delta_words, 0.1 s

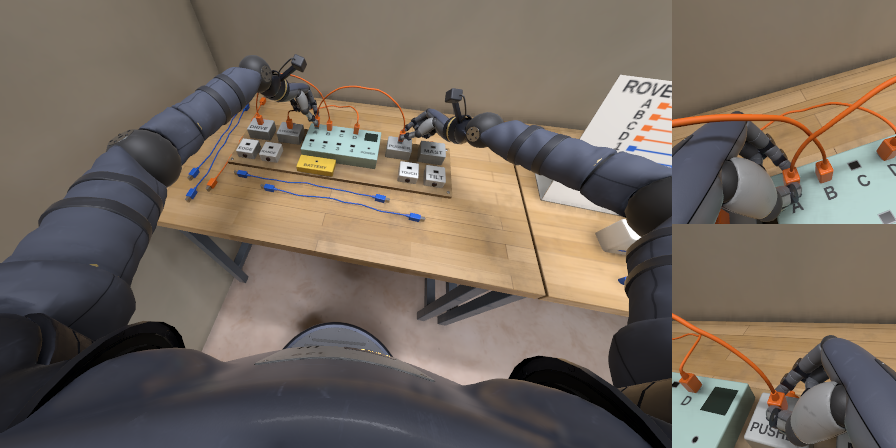R 202 456 582, -71 68 19, 23 -3 97, 4, tips 16 33 124, 16 59 126, 7 45 63, -10 43 56, -22 42 51. L -63 451 647, 46 88 -10, -18 -2 -98, 4, tips 16 -33 124, 16 -59 126, 7 -45 63, -10 -43 56, -22 -41 50. Base. Camera 1298, 0 86 51, 100 0 0

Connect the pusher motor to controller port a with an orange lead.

R left 1 down 3 tipaway 0 close 4t500516494i503483494m500500500r500499501l500500500 L left 2 down 3 tipaway 0 close 4t501486496i502514495m500500500r500500500l500500500 B500500500
